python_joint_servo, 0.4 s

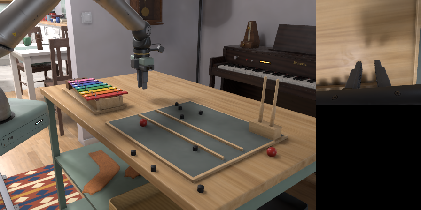R joints -27 42 32 90 -25 56 18, 414 433 875, 0 0 -100, 76 -66 -1, 24. Torso joints 463. Base. Camera 776 -671 1186, -24 91 -32, 97 26 0
arm.servo_j([-0.476, 0.738, 0.563, 1.565, -0.445, 0.969, 0.320])
arm.gripper.move(0.024)
torso.move(0.463)
base.move(0.000, 0.000, 0.000)

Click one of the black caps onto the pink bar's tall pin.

arm.servo_j([-0.388, 0.897, 0.547, 1.293, -0.476, 1.076, 0.134])
